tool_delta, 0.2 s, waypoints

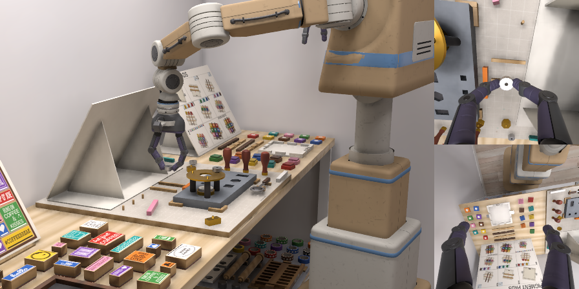R 317 139 2068, 0 100 0, -56 0 -83, 126, tips 0 -74 146, 0 74 147. L -130 459 1668, 0 100 0, -97 -1 26, 18, tips 0 17 145, 0 -17 146. Base. Camera 540, 0 23 97, 100 -1 0

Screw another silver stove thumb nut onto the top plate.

R500500500500500500500 L517485480501500456485t500486495i500521491 B500500500
